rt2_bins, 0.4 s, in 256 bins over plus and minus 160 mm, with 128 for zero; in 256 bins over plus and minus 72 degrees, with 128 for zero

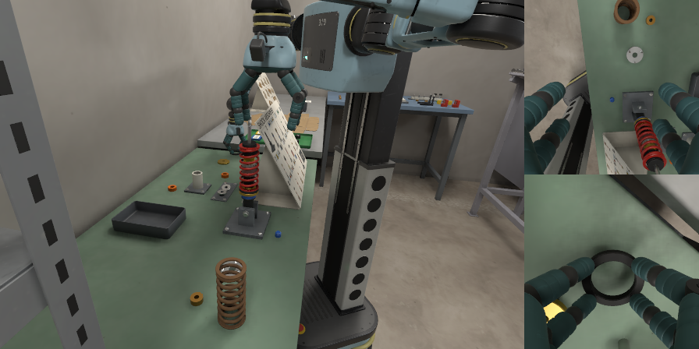R 240 -518 34, 0 0 -100, -99 -13 0, 30, tips 19 -22 129, 19 24 130, -19 24 130, -19 -22 130. L 378 339 394, 0 0 -100, 84 -55 0, 77, tips 19 47 131, 19 -47 131, -19 -47 131, -19 47 131. Base. Camera 550 828 511, -29 -87 -40, -95 31 3

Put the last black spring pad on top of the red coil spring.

0 128 128 129 128 128 128 222 128 128 128 128 128 128 128 128 128 128 128 128 128 128 128 128 128 128 79 128 128 128 128 128 128 128 128 128 128 128 128 128 128 128
